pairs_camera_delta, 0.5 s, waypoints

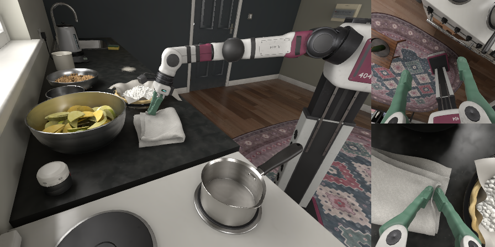R -130 -49 756, -39 84 37, -29 -50 82, 3. L 510 -24 263, -5 85 52, -95 -19 23, 100. Camera 398, 5 -85 -52

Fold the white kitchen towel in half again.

R: position x=-6 y=-6 z=+1 rotation rx=-0.5 ry=-1.4 rz=+2.2 grip=+3
